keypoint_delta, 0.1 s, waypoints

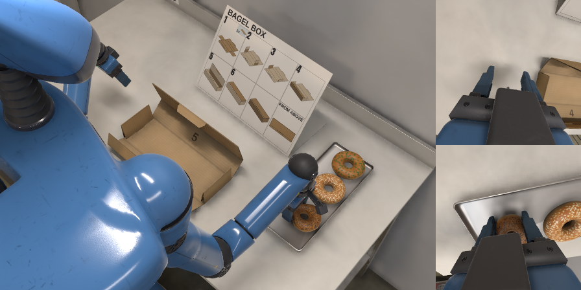R 223 1334 745, 2 100 3, 68 -4 74, 57. L -313 1248 1180, 30 92 23, 72 -6 -69, 60. Base. Camera 1356, 0 81 59, 100 0 0

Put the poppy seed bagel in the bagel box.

R500497498504501506498500499 L501500500499499500499500500 B500500500
